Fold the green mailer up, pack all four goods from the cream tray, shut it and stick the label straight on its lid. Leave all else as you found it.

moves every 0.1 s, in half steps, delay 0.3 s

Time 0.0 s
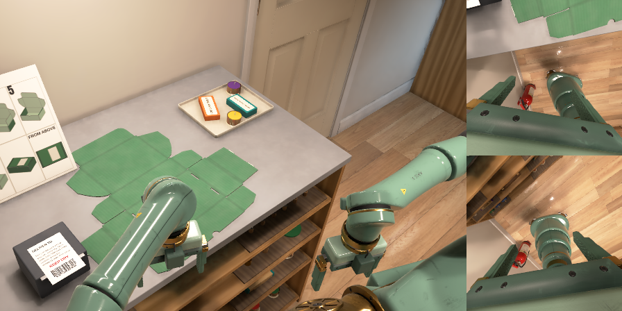C541 R568705391499600500594501533110e629644431 L480701388498600501594502533110e458651318

hold
B501500501
B503499503
R500500500 L500500500 B506497506
B510496509
B513496513
B516495516
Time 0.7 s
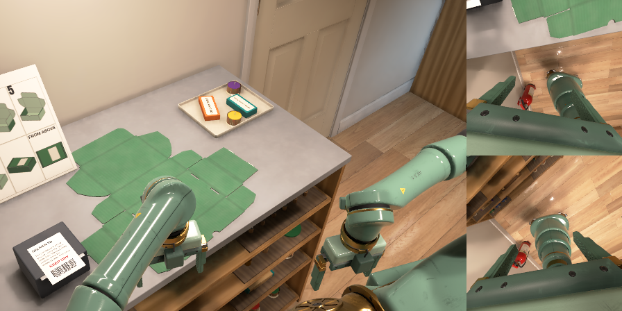C541 R568705392500600500594501533110e628644432 L480701388498600501594502533110e458651318

B518493518
B521492520
B524492523
B526491525
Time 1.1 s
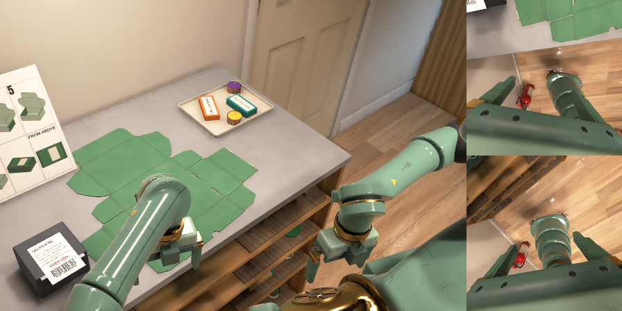C541 R565705397500600500593501537110e624644439 L477701390498600501593502537110e458651319

B527490527
B528490528
B530490529
B531490530
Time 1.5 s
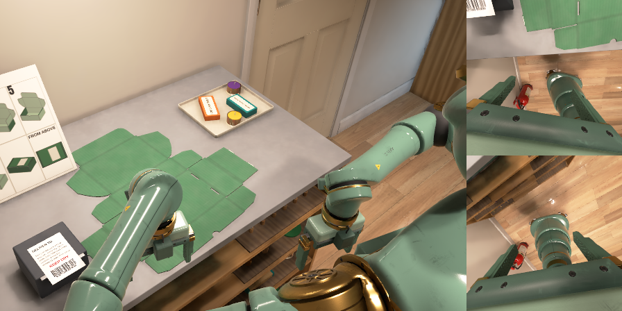C541 R560705406500600499590501544110e617644451 L473701393498600501590502544110e459651321

B531489530
B531489530
B531489530
B530490529
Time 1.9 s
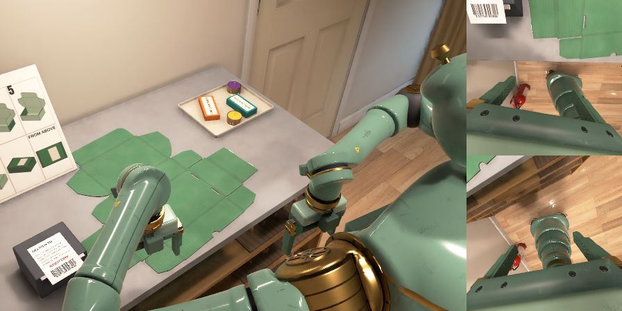C541 R553705417500600499586501551110e606644466 L467701395498600501586502551110e460651322

B529490528
B528490527
B526491526
B524492524
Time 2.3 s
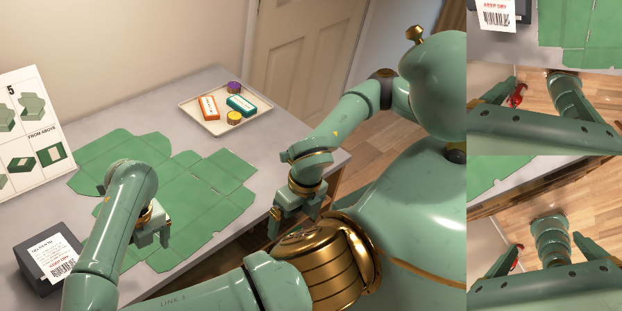C541 R545705426500600499581501559110e593644480 L461701398498600500581502559110e460651324

B522492521
B520493519
B517494516
B514495513
